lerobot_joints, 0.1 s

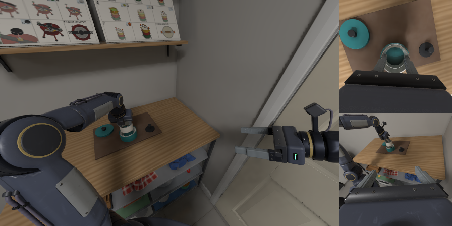R joints -1 -17 -6 106 42 75 104, 346 -153 282, 32 84 -43, 90 -41 -14, 110. L joints -13 11 -27 91 -20 55 15, 489 388 108, 32 13 -94, 40 -92 0, 49. Torso joints 382. Base. Camera 57 20 561, 79 18 -59, 23 -97 0
{"right_j1.pos": -0.9, "right_j2.pos": -16.6, "right_j3.pos": -6.4, "right_j4.pos": 106.3, "right_j5.pos": 42.3, "right_j6.pos": 75.2, "right_j7.pos": 104.1, "right_grip.pos": 100, "left_j1.pos": -12.6, "left_j2.pos": 10.7, "left_j3.pos": -27.2, "left_j4.pos": 91.1, "left_j5.pos": -20.2, "left_j6.pos": 55.3, "left_j7.pos": 15.3, "left_grip.pos": 44, "t1.pos": 381.8, "forward.pos": 0.0, "left.pos": 0.0, "turn_left.pos": 0.0}

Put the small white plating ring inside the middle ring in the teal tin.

{"right_j1.pos": -0.9, "right_j2.pos": -16.6, "right_j3.pos": -6.4, "right_j4.pos": 106.3, "right_j5.pos": 42.3, "right_j6.pos": 75.2, "right_j7.pos": 104.1, "right_grip.pos": 100, "left_j1.pos": -12.4, "left_j2.pos": 10.9, "left_j3.pos": -27.2, "left_j4.pos": 91.7, "left_j5.pos": -20.2, "left_j6.pos": 54.4, "left_j7.pos": 15.5, "left_grip.pos": 52, "t1.pos": 381.8, "forward.pos": 0.0, "left.pos": 0.1, "turn_left.pos": 0.0}
